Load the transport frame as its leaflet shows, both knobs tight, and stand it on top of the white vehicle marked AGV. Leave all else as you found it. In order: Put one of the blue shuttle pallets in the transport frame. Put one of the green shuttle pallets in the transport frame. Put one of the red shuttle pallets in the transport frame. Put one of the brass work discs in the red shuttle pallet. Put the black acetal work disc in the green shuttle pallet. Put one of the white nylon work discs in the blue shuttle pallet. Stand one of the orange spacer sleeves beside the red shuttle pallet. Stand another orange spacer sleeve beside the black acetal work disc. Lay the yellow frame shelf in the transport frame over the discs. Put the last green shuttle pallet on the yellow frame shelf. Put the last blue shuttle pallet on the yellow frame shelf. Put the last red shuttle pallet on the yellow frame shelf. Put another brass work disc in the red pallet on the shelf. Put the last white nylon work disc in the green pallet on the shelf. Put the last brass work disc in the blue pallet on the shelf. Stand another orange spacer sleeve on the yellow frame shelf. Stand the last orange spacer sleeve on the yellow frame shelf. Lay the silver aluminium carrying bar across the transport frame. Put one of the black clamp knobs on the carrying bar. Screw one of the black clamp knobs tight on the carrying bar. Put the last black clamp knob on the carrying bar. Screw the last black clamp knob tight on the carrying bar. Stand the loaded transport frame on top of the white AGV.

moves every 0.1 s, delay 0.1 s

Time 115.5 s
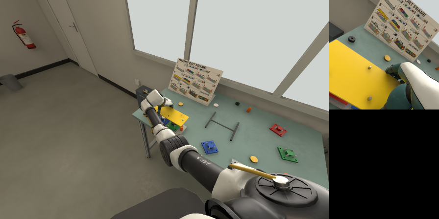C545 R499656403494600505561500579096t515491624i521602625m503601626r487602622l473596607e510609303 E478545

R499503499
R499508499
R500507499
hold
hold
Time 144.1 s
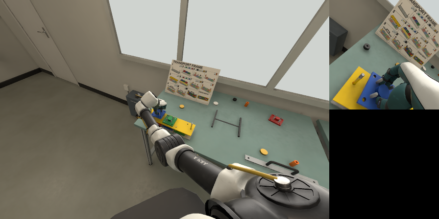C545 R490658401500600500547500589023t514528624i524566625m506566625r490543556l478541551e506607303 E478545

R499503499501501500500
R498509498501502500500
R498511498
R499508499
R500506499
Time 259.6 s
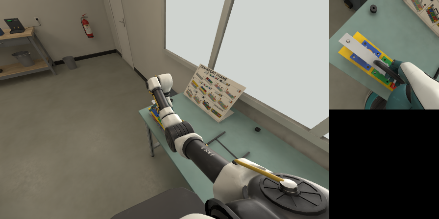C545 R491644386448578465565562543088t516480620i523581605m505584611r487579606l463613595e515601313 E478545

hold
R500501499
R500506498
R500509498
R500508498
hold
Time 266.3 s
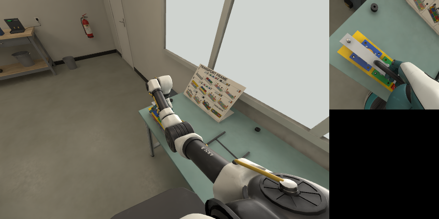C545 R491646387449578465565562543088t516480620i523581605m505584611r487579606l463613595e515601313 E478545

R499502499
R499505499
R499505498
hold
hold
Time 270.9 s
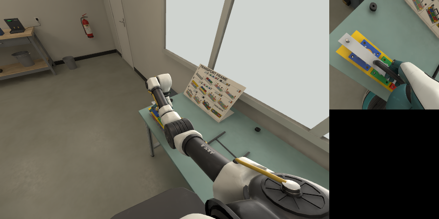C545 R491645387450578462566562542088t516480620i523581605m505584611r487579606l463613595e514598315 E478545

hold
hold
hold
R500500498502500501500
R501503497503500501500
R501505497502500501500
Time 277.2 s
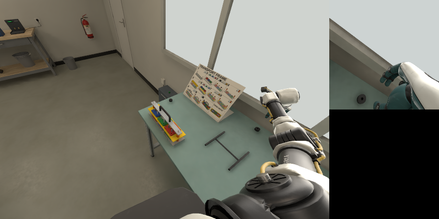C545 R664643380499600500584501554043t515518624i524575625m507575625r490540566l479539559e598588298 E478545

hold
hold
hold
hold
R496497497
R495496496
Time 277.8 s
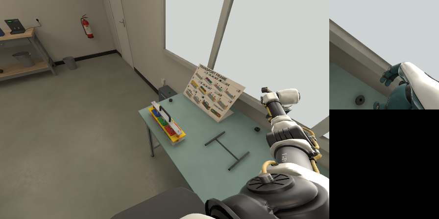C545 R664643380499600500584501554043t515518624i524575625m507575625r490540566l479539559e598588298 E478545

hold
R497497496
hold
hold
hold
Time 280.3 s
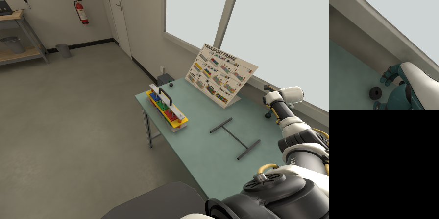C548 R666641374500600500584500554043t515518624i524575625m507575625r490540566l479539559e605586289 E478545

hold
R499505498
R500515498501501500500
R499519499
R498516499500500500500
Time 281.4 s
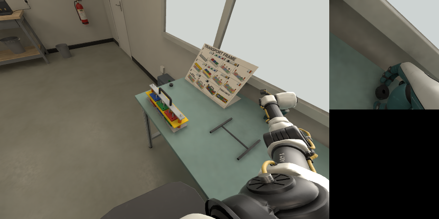C548 R666649375500600500585500553042t515518624i524575625m507575625r490540566l479539559e598590295 E478545

R498498497t500514498i499493499m500494499r500500498l500500499
Rt499504500i500495500m500495500r500500499l500500501
Rt499503500i500496500m500496500l500500501
Rt500501500i501500500m500499500l500500501
Rt502516496i499495499m499495498r500500498l500500498
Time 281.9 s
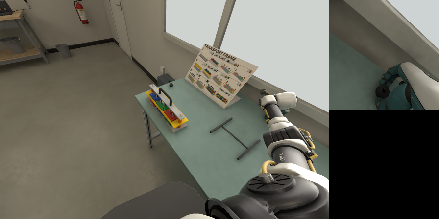C548 R666649375500600500585500553027t515526624i524568625m507568625r490540565l479539560e598590295 E478545

Rt503527491i499489497m499490496r500500497
R498496497t503529489i498486496m499487495l501500497
R498490497t503528489i498483495m500484494r500500497l501501497
R498482497i498482494r500500497
R498476497i498483495l501501498
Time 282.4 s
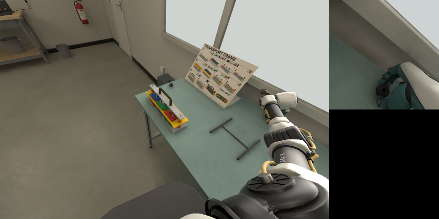C548 R666648375500600500585500553023t515530623i524568625m506567625r490540562l479540556e600589293 E478545

R498475497t503526490i498485495m499487495r500500497l500500498
R498483497t503524491i498486496m499488496l500500498
Rt502522492i498487496m500489496r500501497l500500498
Rt502520493i498488497m500490497l500501498
Rt502519494i498489497m500491497
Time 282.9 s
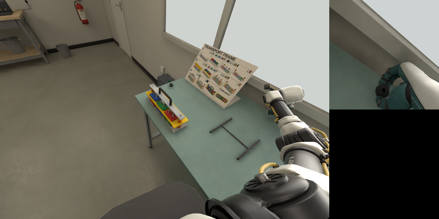C548 R666641375500600500585500553023t515529624i524567625m506567625r490540558l479540553e604586291 E478545

Rt502518494i498490497r500501499l500501499
R498495497l500501499
R498489497t502517495m500491497r500501499e498493502
R498481497501500500500t502518495r499501499e496486504
R498473498t502520494i498489497m500490496r499501499e494478505
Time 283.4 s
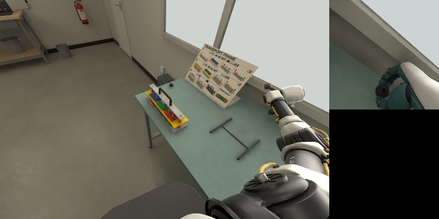C547 R666640375500600500585500553023t515529624i524567625m506567625r490542556l478542551e604584290 E478545

R498470497e495476504
R498470497r500501500e496476504
R498472497e496477504
R498476497e494479505
R498476497e494478505
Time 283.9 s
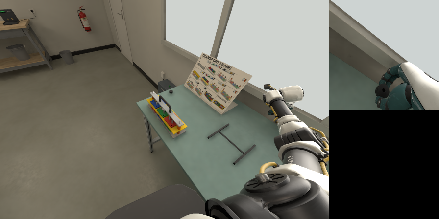C546 R665639378500600501585500553023t515529624i523567625m506567625r490543556l478542551e602585294 E478545

R497476497e494478506
R497474497e495477505
R497475497e495477506
R498478497e493478507
R498485497e492483508
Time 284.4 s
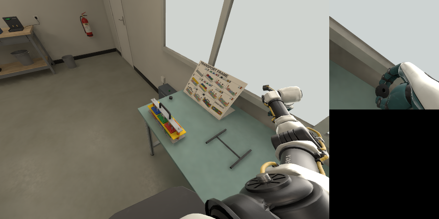C545 R664640380500600501585500553023t515529624i523567625m506567625r490543556l478542551e600586297 E478545

R498492497
hold
R497499497
hold
hold
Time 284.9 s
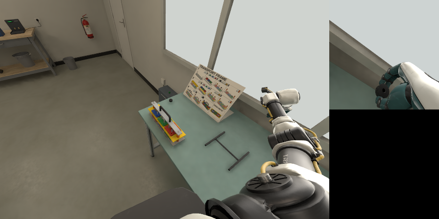C545 R664643380500600501585500553023t515529624i523567625m506567625r490543556l478542551e599588297 E478545

hold
B497502500
B489509501
R498496496500500500500 B479519501
B469528502
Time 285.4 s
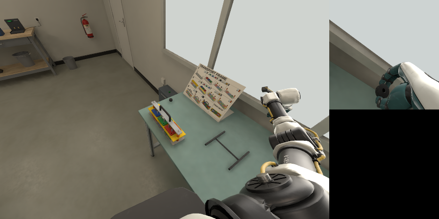C546 R663643379499600500585501553023t515529624i523567625m506567625r490543556l478542551e598588292 E478545

B462534502
R495492490 B460536502
R496496493 B462534501
B470527501
R500502502 B480518501
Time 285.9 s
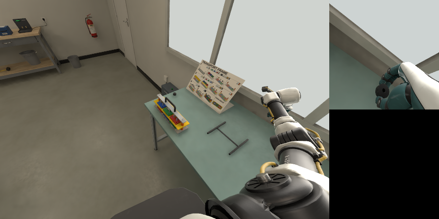C545 R664641380500600501585499553023t515529624i523567625m506567625r490543556l478542551e600588297 E478545

R501503506 B491508501
hold
hold
hold
hold
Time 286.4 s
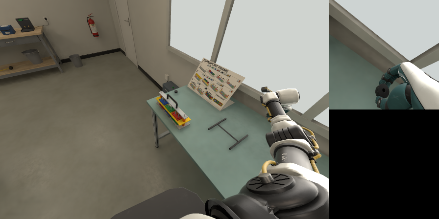C545 R664643380499600500585501553023t515529624i523567625m506567625r490543556l478542551e598588298 E478545

hold
hold
hold
hold
hold
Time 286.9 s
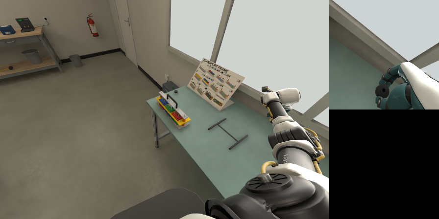C545 R664642380500600501585500553023t515529624i523567625m506567625r490543556l478542551e599588298 E478545

hold
R489497499500495500500
R480496502500488500500
R470496504500481500500
R462496507501476500500
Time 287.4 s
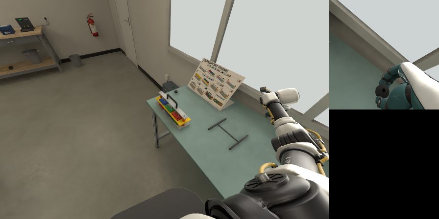C545 R659642381500600500578500562023t515529624i523567625m506567625r490543556l478542551e603587291 E478545

R455498508500473500500
R452498509500471500500
R451497510500471501500
R451497510500471501500
R451496510501470501500t501521493i499490498
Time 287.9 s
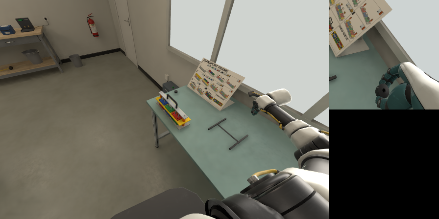C545 R637642386500600500541500591023t515529624i523567625m506567625r490543556l478542551e610582285 E478545

R451497509501471501500
R451497509500471500500
R451498509500471500500
R449497508500470500500t501519494m499491497
R450498506500471501500
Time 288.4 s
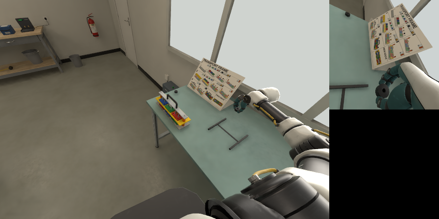C545 R612642391500600500490500600023t515529624i524567625m506567625r490543556l478542551e606587288 E478545

R449498504500471501500t502518494i499491498m500492497
R448498502500471500500
R446498499500471500500
R447498498500471500500
R446498497500471500500
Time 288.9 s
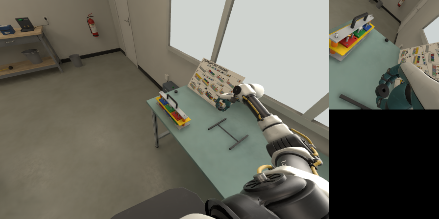C545 R586642393500600499442500582023t515529624i524567626m506567625r490543556l478542551e595596295 E478545

R446498497500471500500
R446498496500472501500
R446498496500471501500
R447499496500471500500
R447499496500471500500
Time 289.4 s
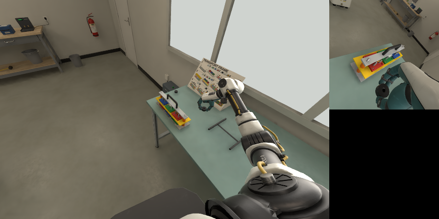C545 R559642391500600500410500543023t515529624i524567626m506567625r490543556l478542551e577602306 E478545

R449499495499473500500
R453499494499474500500
R462500495500479500500
R473499495500485500500
R487499496500492500500
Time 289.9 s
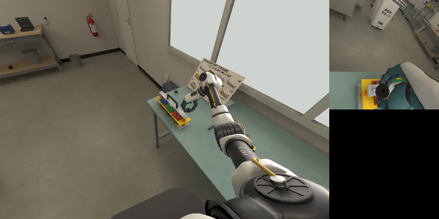C545 R537643389500600499400500500023t515529624i524567626m506568625r490543556l478542551e558602315 E478545

hold
R500498499
hold
hold
hold
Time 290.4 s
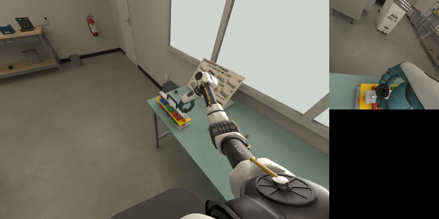C545 R535643389500600499400500496023t515529624i524567626m506568625r490543556l478542551e557602315 E478545

hold
R501498499t503517495i498490497m499491497
hold
hold
Rt502518494
hold
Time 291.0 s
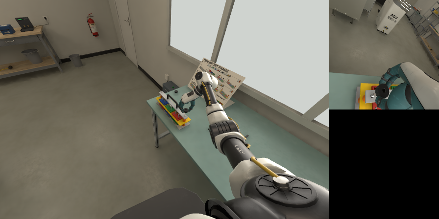C545 R535643389500600499400500496023t516529624i523568625m506567625r490543556l478542551e557601316 E478545

hold
R500508498t502519494
R500517498
R499519498
R499513499500500500500
R499510499
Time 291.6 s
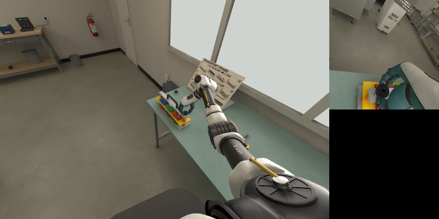C545 R535650389500600498400500496023t516529624i523568626m506567625r490543556l478542551e555602315 E478545

R500509498
R500505498
hold
hold
R499498498501515499500
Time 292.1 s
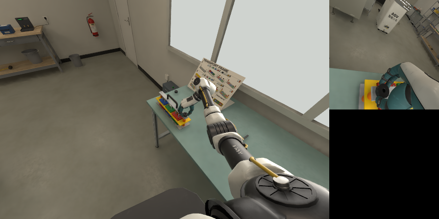C545 R535653390500600499400499496023t516529624i523568625m505567625r490543556l478542551e555602316 E478545

R498497499501530499500
R498496498502542499500t501520494i499489497
R498496498501548500500
R499497499501551500500
R499497499501551500500
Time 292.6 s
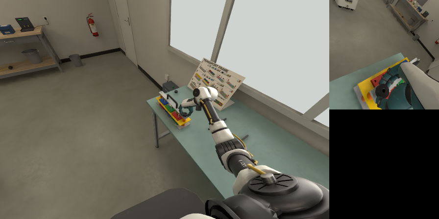C545 R535653389500600499421501562023t515529624i524567625m506567625r490543556l478542551e564616299 E478545

R499497499501552500500t502518494i498491497
R499497499500554500500
R499497499500556500500t502517495i498491498m500493497
R500497499500557499500
R500497499500559499500
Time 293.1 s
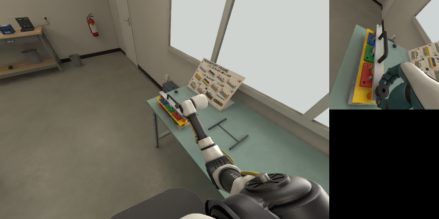C545 R535653389499600500505500600023t515529624i524568626m506567625r490543556l478542551e549626289 E478545

R500497499500561499500
R500497499500562499500
R500497499500563498500
R500497498499561498500
R500497498500557499500t501517495
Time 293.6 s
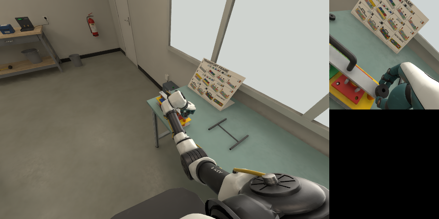C545 R535653389499600500591501543023t515529624i524567626m506567625r490543556l478542551e527618300 E478545

R501497498500551499500
R501497497500546500500t501516495i499492498
R501497497500539500500m501494498
R500497497500532500500
R500497497500520500500
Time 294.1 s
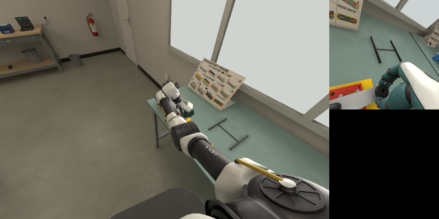C545 R535653389501600500595500469024t515528624i524567626m507566625r490543556l478542551e520597316 E478545

R500497497500509501500
hold
hold
R501497497500499500500t501514496i499494499m499496499
R501496497500497500500t500506498i499497499m500498499
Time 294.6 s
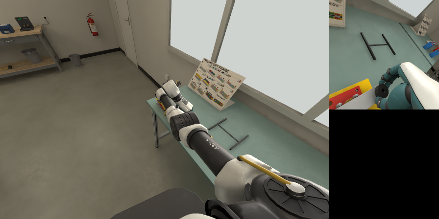C545 R535653389500600500592500461024t515528624i524567626m507566625r490543556l478542551e519593319 E478545

R501496497500489502500t500499500i500501500m500501500
R501497497501480504500t500498500i500503500m501503500
R501497497501472505500t500496500i500505500m500505500
R501498499501464506500t500494500i500505500m500506500r500498503l501498502
R501498500500456507500t499495500m499503500r500497504l500499503
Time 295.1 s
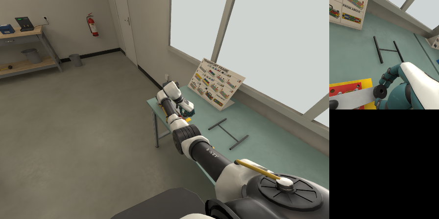C545 R535652389494600500600506498034t515523624i524572626m507571625r490542557l478541551e524608310 E478545

R501498500498450507500t500498500i500501500r500498506l501498506
R501498501497446507500l500500504
R500498501496444507500l500500502
R499498501496444506500r500500502l500500502
R498498501497444503500r500500502
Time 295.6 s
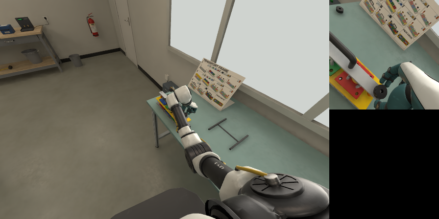C545 R535652390489598484560519578037t515521624i524573626m506572625r490540563l478540557e537620300 E478545

R498498500498444501500r500500502
R497498499499443501500r500500502l500500501
R497498499500443501500r500500502
R497498499500443501500
R497498499500444501500l501499501
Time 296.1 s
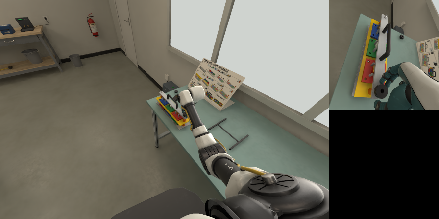C545 R535652390508598480467521592037t515521624i524573626m506572625r490540566l478540559e550618301 E478545

R497498498500444501500
R498499497500444501500
R498498497500444501500
R498498497500444500500
R498498497500443500500
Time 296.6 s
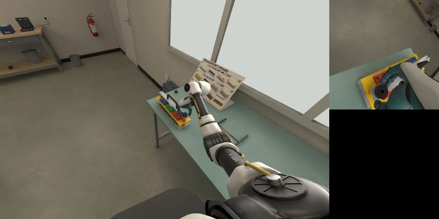C545 R535652390521598495405521523037t515521624i524573626m506572625r490540566l479539560e551609311 E478545

R498498496499444500500
R499498496499450501500
R499500496500460501500
R500500497500476500500
hold
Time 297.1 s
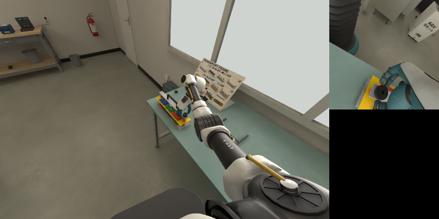C545 R534653389518598510415520451037t515521624i524573626m506572625r490540566l479539560e541595321 E478545

hold
hold
hold
Rt500505500i500494500m500496501
hold
Rt500505500i500494500m500495500
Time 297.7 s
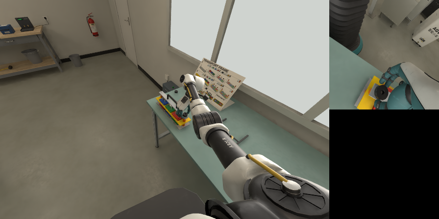C545 R534652389518598510416521450030t515524624i524568626m506569626r490540566l479539560e541595322 E478545

Rt499500500i500498500
Rt500511497i499494498m500495498r500500499l500500499
Rt502523493i498488496m500490496r500500497l500500497
R500498498501501500500t503530489i498485495m500487494l501500497
R499497498501513500500r500500497
R499497499500527500500t503529490i498484495m499488495r500500497l501501497
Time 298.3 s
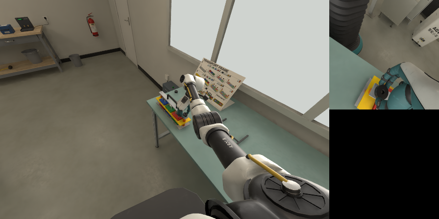C545 R534653389518598510415521452024t515527624i524566625m506565624r490540564l479539557e542597320 E478545

R499497500500541500500t503522493i498488497m499491497
R500498500500549500500t504518495i498490498m499493498r500500497
R500498500501554499500t504516496i498491498r500500497l500500498
R500498500500556499500t504515496m500494498l500500498
R501498500500556500500t504516496i498490497r500501497l500500498
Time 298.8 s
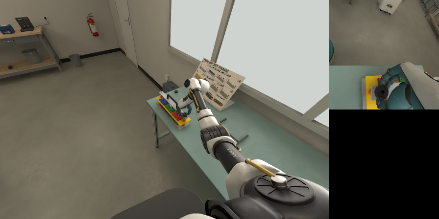C545 R534652390520598494406521527024t514527624i524566626m506565625r490540559l479540553e551610309 E478545

R501498500500557500500l500501498
R502498499501558499500
R502498499500559499500
R502498498500560499500t504515496r500501499l500501499
R502498498500560499500
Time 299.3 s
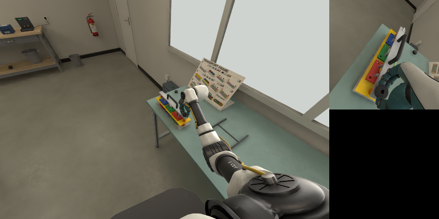C545 R535652390505598480472521594024t514527624i524567626m506566625r490541557l479541551e549619300 E478545

R502498497500562499500
R502498497499563499500r499502499
R501498496499563499500
R501498496499563499500
R500498496499562499500
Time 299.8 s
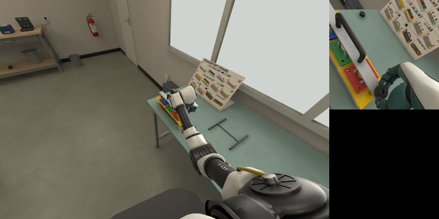C545 R535652389484598487570521568024t516527624i524567626m506565625r490543556l478542550e535618302 E478545

R500498496498562499500t503516495i498489497
R499498495499562499500t502511497i499491498m500496499
R499498496499561499500t502512497
R498498496499559500500
R498498496500551500500t502513497
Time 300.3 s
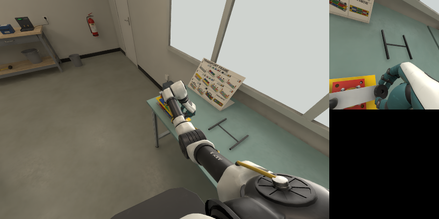C545 R535653389480598507593521469024t516527624i525567626m506565625r490543556l478542550e526603315 E478545

R498498496500540500500
R499498497500523500500
hold
R500498498500502500500
Rt502515496i498491497
